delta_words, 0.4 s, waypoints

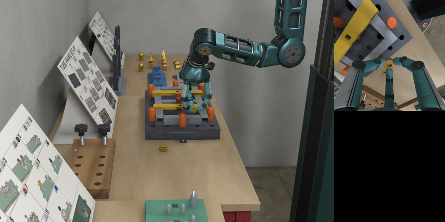R 93 525 1339, 1 100 -1, 33 -1 -94, 22, tips 0 -20 152, 16 9 152, -17 10 152. Base. Camera 599, 0 37 93, 100 -1 0

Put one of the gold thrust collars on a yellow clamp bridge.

R left 30 away 86 ccw 4 close 15t500508497i489493495m512494495 B500500500
